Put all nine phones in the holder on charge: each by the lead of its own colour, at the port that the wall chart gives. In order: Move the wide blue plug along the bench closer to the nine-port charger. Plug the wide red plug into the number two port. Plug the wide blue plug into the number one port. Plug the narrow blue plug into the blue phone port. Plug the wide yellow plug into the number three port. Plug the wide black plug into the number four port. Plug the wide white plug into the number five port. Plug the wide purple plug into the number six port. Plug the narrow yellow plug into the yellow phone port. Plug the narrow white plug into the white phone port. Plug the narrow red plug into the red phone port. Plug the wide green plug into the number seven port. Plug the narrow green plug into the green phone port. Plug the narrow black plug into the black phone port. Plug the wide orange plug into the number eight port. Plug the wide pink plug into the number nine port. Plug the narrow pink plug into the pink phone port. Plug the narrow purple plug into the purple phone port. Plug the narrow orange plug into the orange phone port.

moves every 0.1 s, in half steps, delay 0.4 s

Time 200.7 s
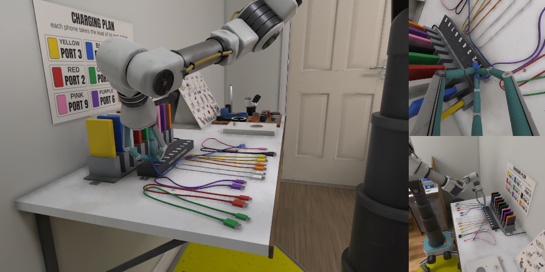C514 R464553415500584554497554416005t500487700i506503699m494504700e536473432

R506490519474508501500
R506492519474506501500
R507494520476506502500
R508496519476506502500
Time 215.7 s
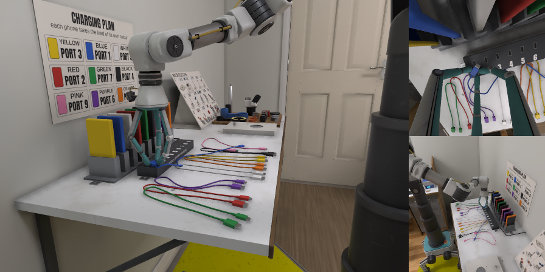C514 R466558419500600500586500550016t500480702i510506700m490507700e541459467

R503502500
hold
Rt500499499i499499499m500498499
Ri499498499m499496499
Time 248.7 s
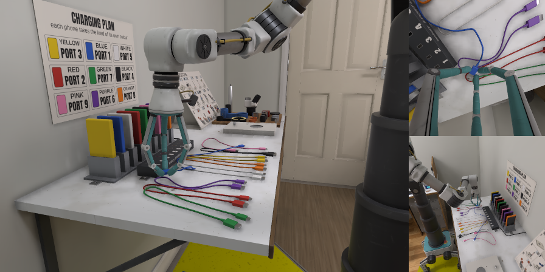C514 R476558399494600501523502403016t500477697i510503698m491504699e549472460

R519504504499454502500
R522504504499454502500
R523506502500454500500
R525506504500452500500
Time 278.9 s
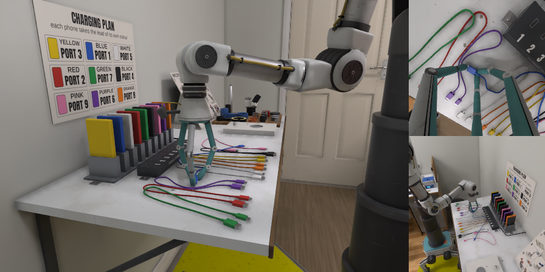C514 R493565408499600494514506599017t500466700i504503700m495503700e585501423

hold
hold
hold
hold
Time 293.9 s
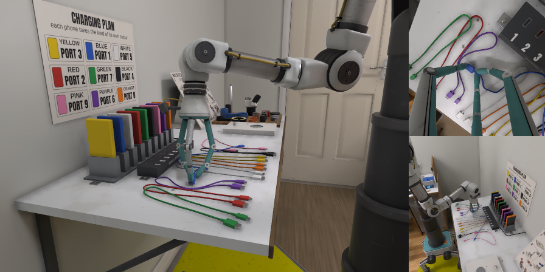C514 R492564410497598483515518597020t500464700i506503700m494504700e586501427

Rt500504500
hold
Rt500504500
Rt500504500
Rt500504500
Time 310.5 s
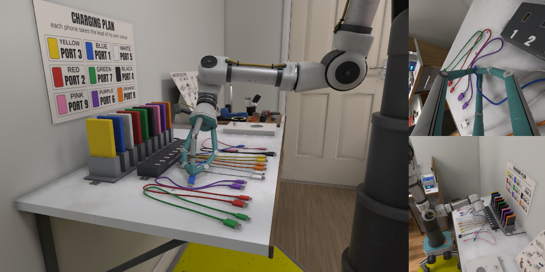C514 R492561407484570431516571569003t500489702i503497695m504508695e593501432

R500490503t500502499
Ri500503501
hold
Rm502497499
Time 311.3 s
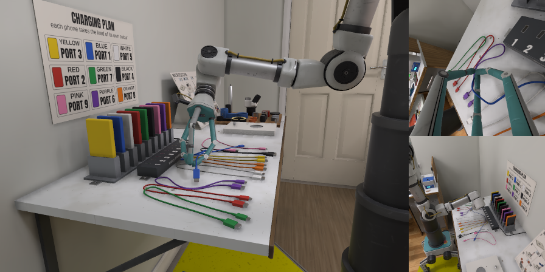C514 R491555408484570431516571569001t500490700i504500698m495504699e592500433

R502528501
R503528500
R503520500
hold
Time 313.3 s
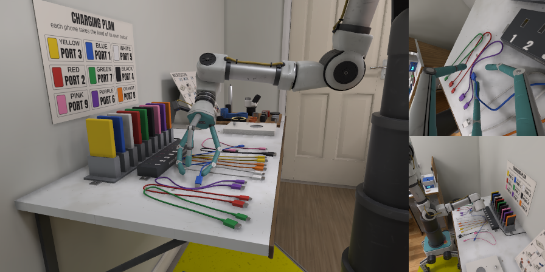C514 R491560407484570431516571569052t500465699i527516699m473515700e592500432

R510502487544500491500
R510502487547500490500
R510502487547500490500
R508502486547500490500
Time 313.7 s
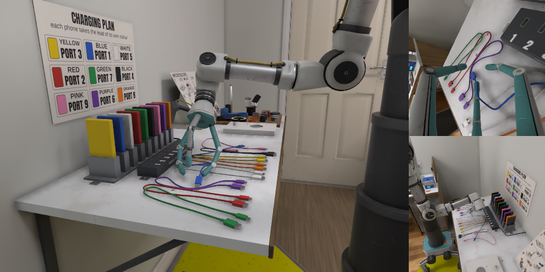C514 R492561407486578439517563576052t500465699i527516699m473515700e592501432

R506500485547500490500
R505496484547500490500
R504492485548500489500e462496481
R502490484548500489500
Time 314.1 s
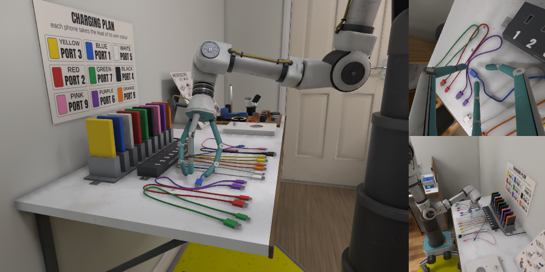C514 R493562407491591460520541589052t500465699i527516699m473515700e592501428

R500488483547500490500
R499488484544500491500
R500492490532500494500
R501496496
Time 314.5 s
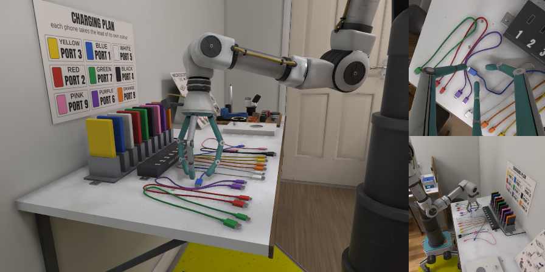C514 R494561406497599487522513597052t500465699i527516699m473515700e587501425

hold
hold
R514506505494500501500
R520510507492500501500
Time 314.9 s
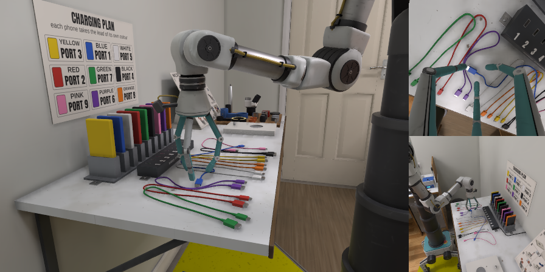C514 R494560405501600508522492597052t500465699i527516699m473515700e582500421

R520510507492498501500
hold
R505502504
hold
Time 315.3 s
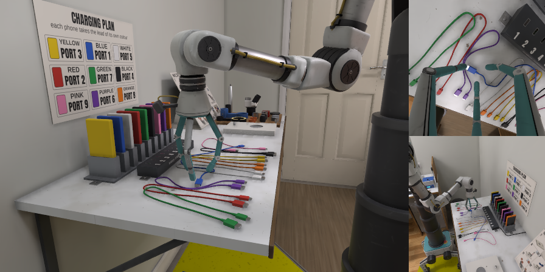C514 R496560405501600505522495597052t500465699i527516699m473515700e583500421

hold
Rt500502500i488493500m512494500
Ri487492500m514492500
Ri487493500m513493500
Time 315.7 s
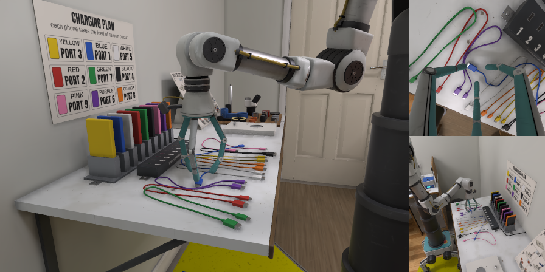C514 R496561405501600504521496598052t500465699i527516699m473515700e585501422

hold
hold
hold
hold
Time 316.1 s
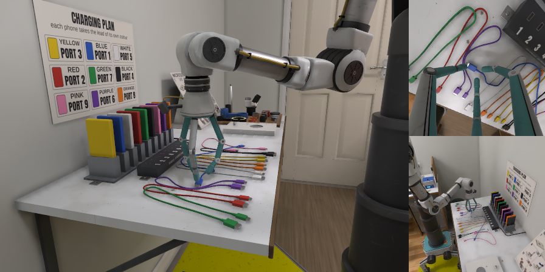C514 R496561406501600504521496598031t500466699i514508699m486508700e585501422

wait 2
R504512505490506503500
R505522506481512506500
R507526508
R505522504489506504500
R502514501496502502500
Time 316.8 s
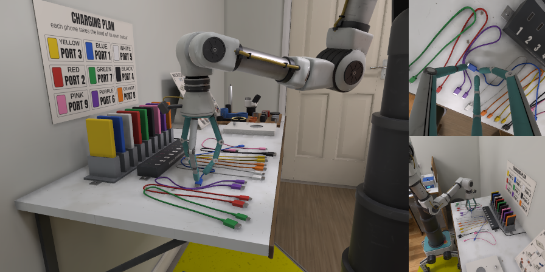C514 R496562406500600501523499597027t500466699i511507699m489507700e585501422

R502512501
R501510498
R501508498
R503506500
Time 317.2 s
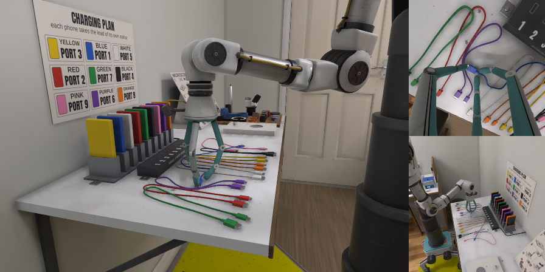C514 R497565406498600495527505596027t500466699i511507699m489507700e589501422

R503506500
Rt500500501m499499500
Rm499498500
Rt500501501
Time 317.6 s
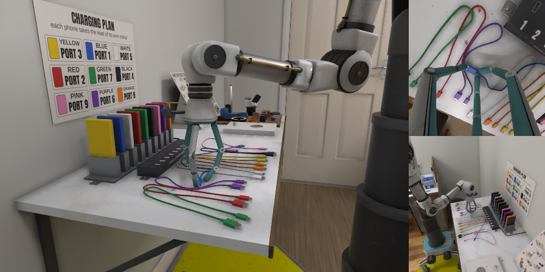C514 R496566405498600495527506596027t500467700i511507699m489507699e589501422

Ri497497501m503496501
Rm503497501
Rt500499499i498496501m504499501
Ri497496500m505499500
Rt500498498i496496500m506500500
Ri494497499m506501500
hold
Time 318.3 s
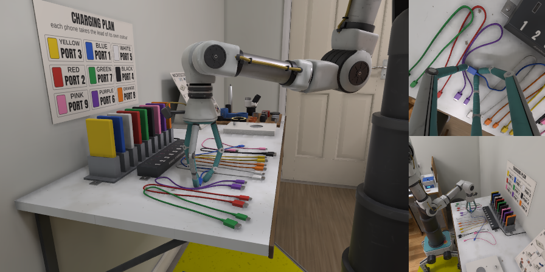C514 R497565405498600495527506596022t500467700i509504700m490504700e589501422

hold
Rt500502501i501503499
hold
hold
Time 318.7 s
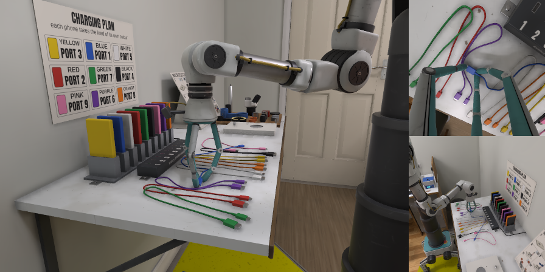C514 R496566405498600495527505596018t500465698i505501700m495503700e589501422

Rt500501501i500500501
Ri500499500
Rt500502501i499499500
R502506501501500498500
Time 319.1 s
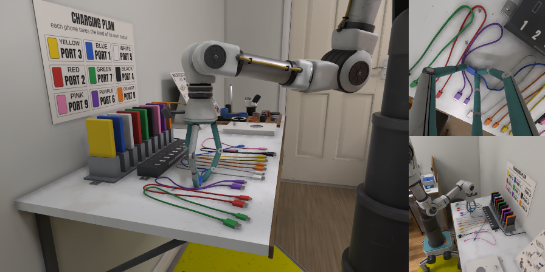C514 R497566405498600495527505596018t500466699i506504699m496504700e589501422

R503504500508500499500
R501502498515500496500e478496496
R503502500512500497500t500501499
R503502502504500498500
R504504505494500501500t500499499
R505502506488500503500t500499499
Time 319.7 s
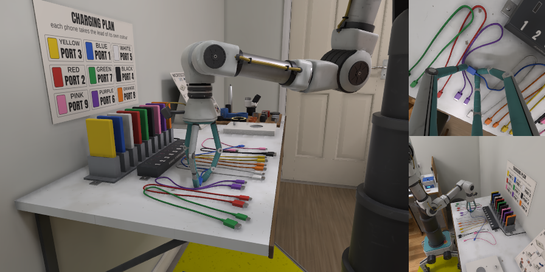C514 R497565405499600498527502596018t500467700i507504700m496505701e588501422

R504500508482500504500
R504500508478500506500t500499500
R503500510477500508500t500500501
R504500508477500508500
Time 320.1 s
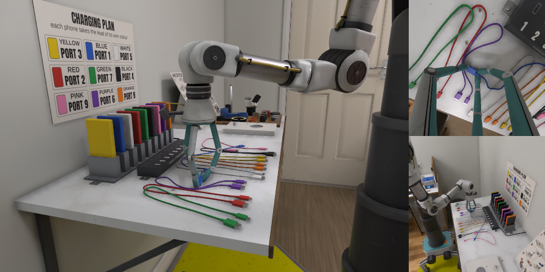C514 R497565405499600497527503596018t500466699i506503700m496505701e588501422

R504500508477500508500
R504500508475500506500m501500500
R504500508475500506500
R504500508475500506500
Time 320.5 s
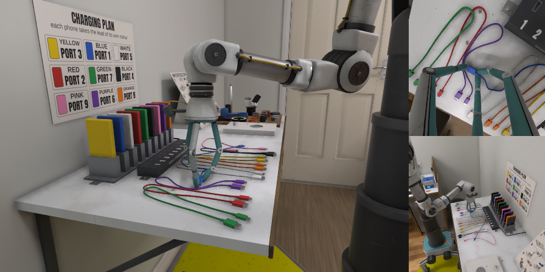C514 R497565406495599484526516595018t500466699i506503700m497505701e592501425

R504500508477500508500
R502502507477500508500
R505502506477500508500
R505504506475500506500
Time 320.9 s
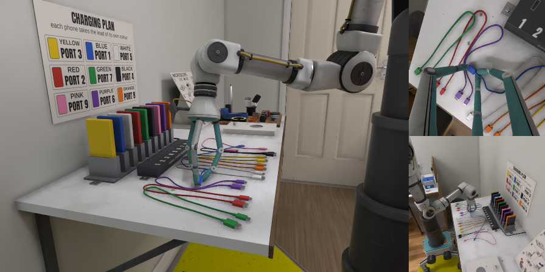C514 R497565406492596472526529592018t500466699i506503700m497505701e595502427

R504504508475500506500
R504504508475500506500e504498518
R502504507477500508500
R504504508477500508500
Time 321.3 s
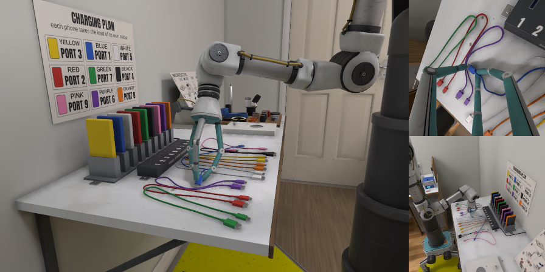C514 R497564406488590459524543587018t500466699i506503700m497505701e598502428

R504504505475500506500
R504504508475500506500
R504506505479500504500
R504504505482500504500
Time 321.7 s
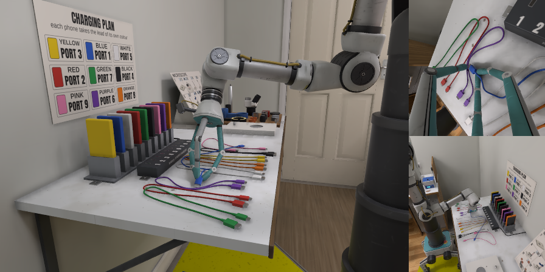C514 R497564406484582445522557579018t500466699i506503700m497505701e600501431

R504504505486500505500
R502502504489500504500
hold
hold
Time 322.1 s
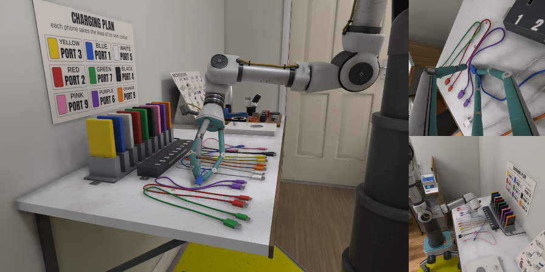C514 R497564406482574435520567571018t500466699i506503700m497505701e600501432

hold
hold
hold
Ri501501500m495500499
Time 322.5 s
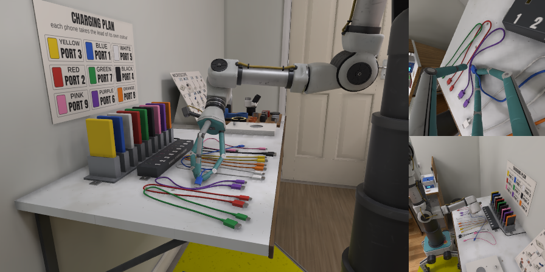C514 R497564406481570432519571568018t500466699i506503700m497505701e600501433

hold
Rm497500499
hold
hold
hold
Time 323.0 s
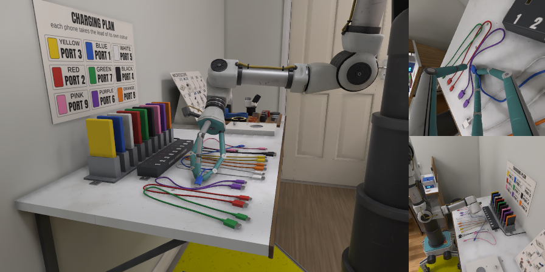C514 R497564406481570432519571568021t500466699i507504700m493505700e600501433

hold
hold
hold
hold
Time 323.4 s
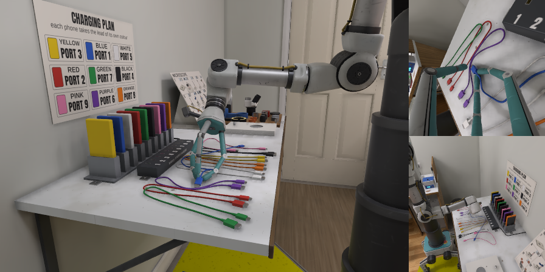C514 R497564406481570432519571568021t500466699i507504700m493505700e600501433

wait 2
Rt500502501
hold
Rt500502501
Rt500503501
hold
Rt500504500
Rt500505500
Rt500505500
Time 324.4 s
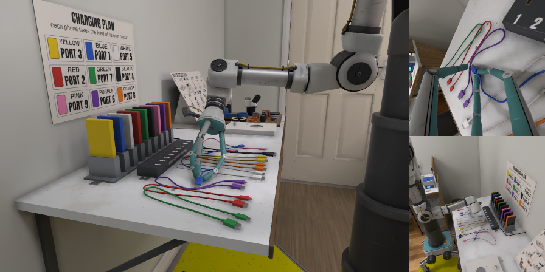C514 R497564406481570432519571568019t500469701i507504700m493505700e600501433

Rt500505500
Rt500505500
Rt500505499
Rt500505499
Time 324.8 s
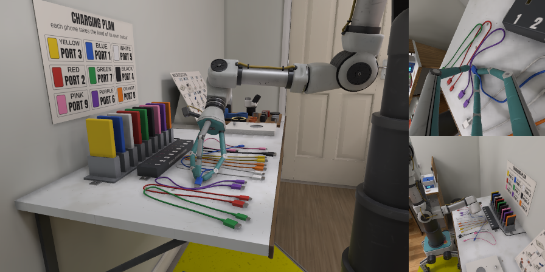C514 R497564406481570432519571568015t500475701i507504700m493505700e600501433

Rt500505499
Rt500504500
Rt500504500
Rt500504500
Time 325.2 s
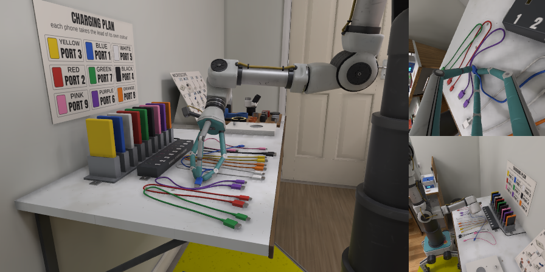C514 R497564406481570432519571568010t500482700i507504700m493505700e600501433

hold
hold
hold
hold
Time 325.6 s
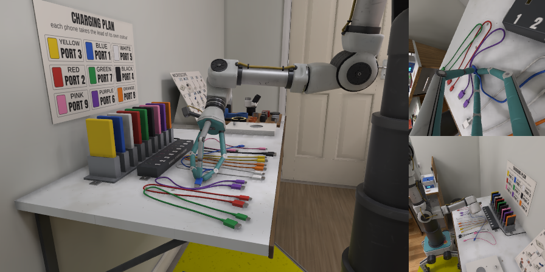C514 R497564406481570432519571568007t500487700i507504700m493505700e600501433

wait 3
Rt500504500
hold
Rt500504500m500499500
Rt500506499m500498500
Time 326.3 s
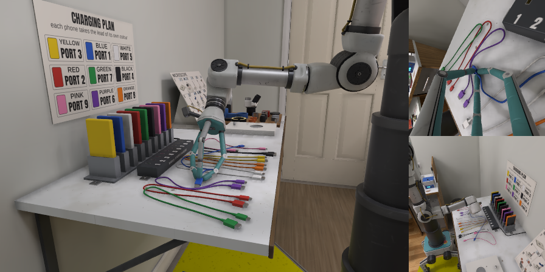C514 R497564406481570432519571568006t500488700i507504700m493505700e600501433

Rt500506498i500500499m501497499
Rm502497499
Rt500500499
Rt500498500m501500500
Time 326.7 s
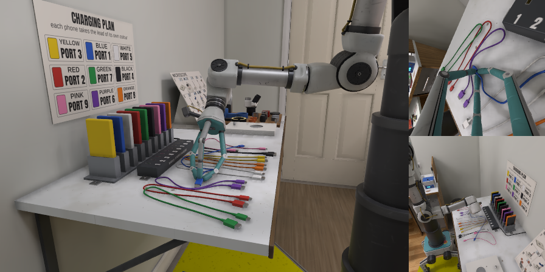C514 R497564406481570432519571568004t500493700i508505700m492505700e600501433

hold
hold
R503498500m500501500
R503496500
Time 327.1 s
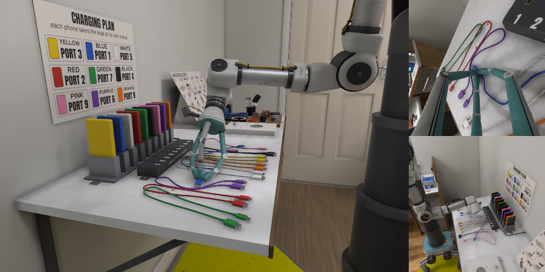C514 R497564406481570432519571568003t500494699i508505699m492503700e600501433

hold
R503498502
hold
hold
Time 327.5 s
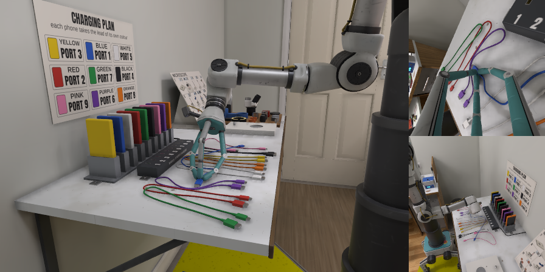C514 R497564406481570432519571568003t500494699i508505699m492504700e600501433

hold
Rt500486501i508504501m493504500
hold
Rt500490500i506503500
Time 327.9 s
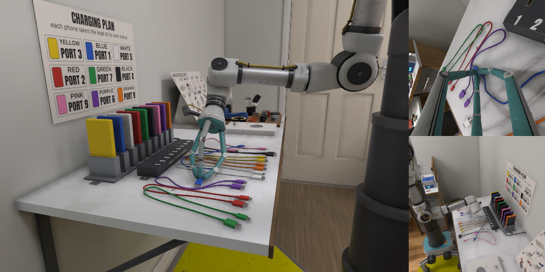C514 R497563406481570432519571568003t500494699i508505699m492504700e600501433

hold
hold
hold
hold
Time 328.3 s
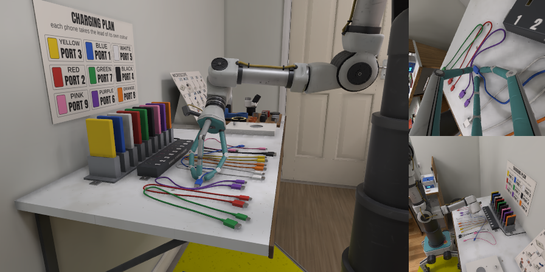C514 R497564406481570432519571568023t500480699i515509699m485508700e600501433

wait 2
R501492496514500495500
R500482493530500490500
R498476486542500487500
R496478485547502488500
R496486482547502488500
R496490482546502489500
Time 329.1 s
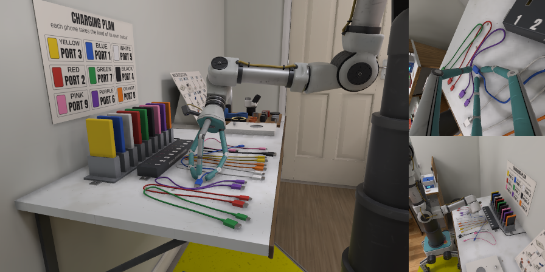C514 R497562406484578439521563575023t500480699i516509699m485508700e600501432

R496494482547502488500
R494496481547502488500
R496496479547502488500
R496498479545500486500
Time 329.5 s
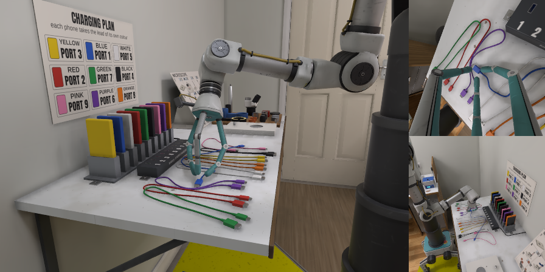C514 R496561405490592463526539589023t500480699i516509699m485508700e597502429

R496500479545500486500
R494500481544500488500
R497500488532502491500
hold
